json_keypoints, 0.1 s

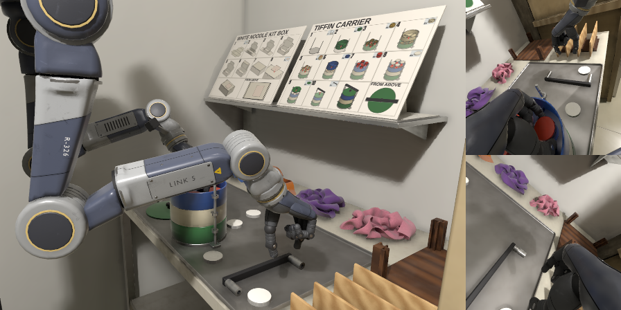R 426 -280 902, 0 0 -100, 100 0 0, 29, tips 15 17 124, 15 77 126, 6 44 74, -10 40 66, -21 39 59. L 371 9 934, -18 -19 -96, -71 70 0, 21, tips 16 -22 124, 15 -72 125, 7 -44 65, -10 -42 57, -22 -41 52. Base. Camera -9 -741 1240, 54 81 -23, 83 -55 0
{"right": {"points": [426.1, -280.0, 1022.0, 401.7, -279.9, 902.0, 450.7, -280.1, 902.0], "thumb": [14.7, 16.6, 124.2], "index": [14.9, 77.3, 125.6], "middle": [6.3, 43.8, 74.1], "ring": [-9.8, 40.2, 65.8], "little": [-21.1, 39.2, 59.5]}, "left": {"points": [392.8, 31.5, 1049.4, 356.0, 23.2, 933.6, 385.4, -6.0, 933.8], "thumb": [15.8, -21.5, 124.4], "index": [15.1, -71.6, 125.4], "middle": [6.5, -44.2, 65.3], "ring": [-10.2, -41.9, 57.4], "little": [-22.0, -41.4, 52.2]}, "base": [0.0, 0.0, 0.000]}

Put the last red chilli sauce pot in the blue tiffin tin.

{"right": {"points": [426.0, -280.0, 1022.2, 401.7, -279.8, 902.2, 450.5, -279.9, 902.2], "thumb": [14.8, 16.5, 124.2], "index": [14.9, 76.8, 125.6], "middle": [6.3, 44.0, 73.6], "ring": [-9.9, 40.3, 65.6], "little": [-20.8, 39.1, 59.5]}, "left": {"points": [392.4, 30.9, 1049.0, 355.7, 22.6, 933.2, 385.0, -6.5, 933.3], "thumb": [15.8, -20.5, 124.4], "index": [15.1, -72.6, 125.4], "middle": [6.6, -44.2, 65.4], "ring": [-10.3, -41.9, 57.3], "little": [-21.7, -41.4, 52.3]}, "base": [-0.1, 0.0, 0.000]}
